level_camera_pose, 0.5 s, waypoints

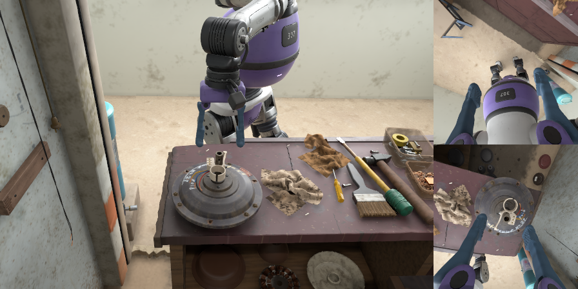R 26 426 587, 1 98 -17, -100 0 -4, 70. L 425 234 1160, 0 100 0, -67 0 -74, 100. Camera 1467, 3 60 80, 100 -4 0
R506606397501598483400500496070 L606559540500600500433500426100

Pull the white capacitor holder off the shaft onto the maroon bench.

R506617395501598483400500496067
